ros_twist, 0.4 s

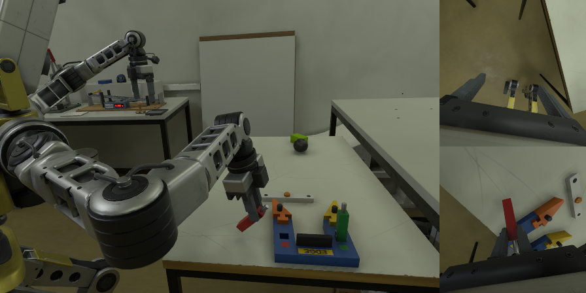R 386 -433 808, 21 -11 -97, 93 32 16, 19. L 481 206 991, 0 0 -100, 0 -100 0, 110. Base. Camera -28 -790 1169, 62 70 -35, 73 -68 -6

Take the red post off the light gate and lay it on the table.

right_twist: {linear: {x: -0.026, y: 0.036, z: -0.042}, angular: {x: 0.64, y: 0.18, z: -0.24}}
right_gripper: {position: 0.000}
left_twist: {linear: {x: 0.000, y: 0.000, z: 0.000}, angular: {x: 0.00, y: 0.00, z: 0.00}}
left_gripper: {position: 0.110}
cmd_vel: {linear: {x: 0.000, y: 0.000}, angular: {z: 0.000}}
